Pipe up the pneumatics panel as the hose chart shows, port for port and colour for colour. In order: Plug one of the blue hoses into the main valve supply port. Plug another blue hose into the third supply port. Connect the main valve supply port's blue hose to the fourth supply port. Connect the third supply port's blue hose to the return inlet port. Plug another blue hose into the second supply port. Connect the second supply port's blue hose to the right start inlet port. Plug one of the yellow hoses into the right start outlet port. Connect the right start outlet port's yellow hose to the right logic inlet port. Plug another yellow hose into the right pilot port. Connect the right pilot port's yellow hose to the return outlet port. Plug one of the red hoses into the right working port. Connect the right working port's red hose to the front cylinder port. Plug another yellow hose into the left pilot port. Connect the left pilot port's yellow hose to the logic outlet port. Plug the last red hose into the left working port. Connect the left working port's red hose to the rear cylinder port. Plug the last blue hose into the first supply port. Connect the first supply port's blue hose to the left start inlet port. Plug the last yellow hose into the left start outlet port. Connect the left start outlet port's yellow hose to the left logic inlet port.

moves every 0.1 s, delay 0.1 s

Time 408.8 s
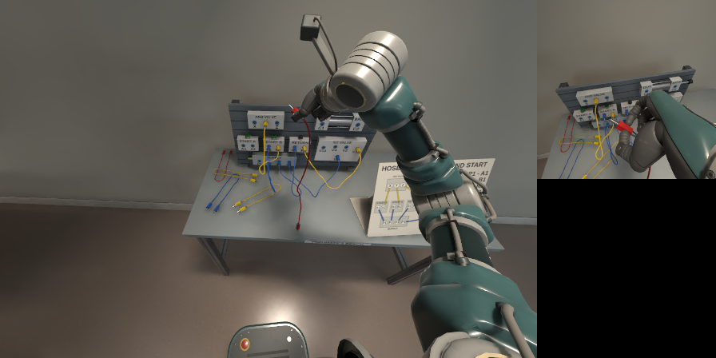C549 R518559352447579531550500586003t519534606i518558608m506545563r490543555l478542551e590576298 E495548

hold
hold
hold
hold
hold
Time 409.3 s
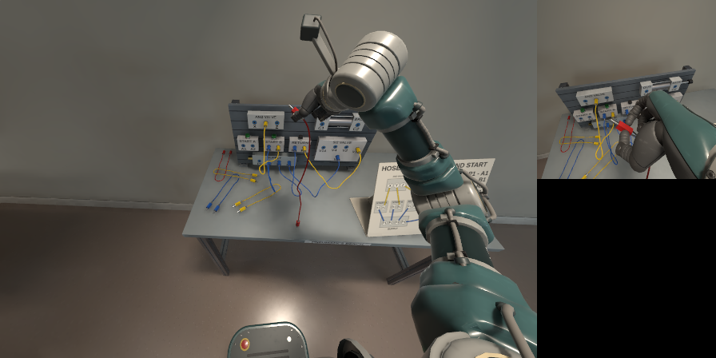C549 R518559352447579531550500586003t519534606i518558608m506545563r490543555l478542551e590576298 E495548

R501499509
R504501521
R505509530
R508519530500501500500t499505498i501494497
R519532515500505499500
